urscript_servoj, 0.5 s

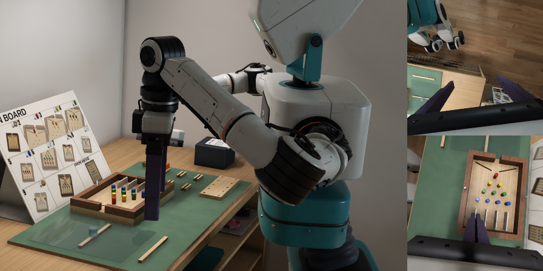R joints 81 80 -89 109 -84 71 -41, 417 -348 55, 10 24 -97, 94 -35 0, 3. L joints 121 72 -89 110 -69 115 -137, 359 361 289, 0 0 -100, 0 100 0, 128. Torso joints 330. Base. Camera 280 1494 733, 0 -96 -27, -100 -2 7
servoj([1.4053, 1.3878, -1.5475, 1.9085, -1.4745, 1.2449, -0.7232]) # right
rq_move(249) # right
servoj([2.1162, 1.2558, -1.5555, 1.9167, -1.2064, 2.0056, -2.3963]) # left
rq_move(0) # left
set_torso([0.330])
set_base([0.000, 0.000, 0.0000])

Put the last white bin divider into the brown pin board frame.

servoj([1.3937, 1.3877, -1.5525, 1.9034, -1.4770, 1.2311, -0.7309]) # right
rq_move(220) # right
servoj([2.1162, 1.2544, -1.5555, 1.9160, -1.2062, 2.0058, -2.3956]) # left
set_base([0.000, 0.000, 0.0001])
